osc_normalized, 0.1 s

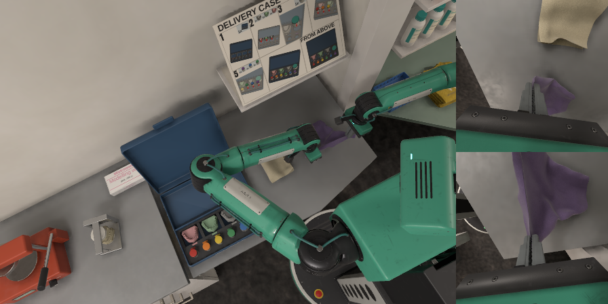R 422 -150 107, -1 14 -99, 100 0 -1, 3. L 421 33 108, 0 -15 -99, 100 0 0, 2. Base. Camera 56 383 1365, 39 -5 -92, -43 -89 -14

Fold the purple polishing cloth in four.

[-0.004, 0.003, 0.064, -0.002, -0.003, -0.007, 0.96, 0.001, -0.001, 0.064, 0.007, -0.001, 0.002, 0.99, 0.000, 0.000, 0.000]
